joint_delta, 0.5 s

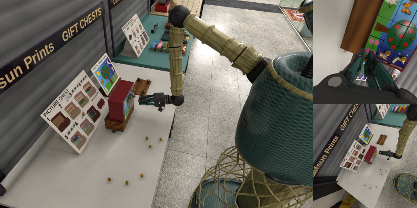R joints 115 33 -1 128 -21 90 68, 674 -387 102, 98 -10 -18, 18 5 98, 9. Torso joints 703. Base. Camera 621 647 987, -3 -75 -66, -100 0 5

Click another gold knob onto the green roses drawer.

R427494604481564641487491 T498 B500500500
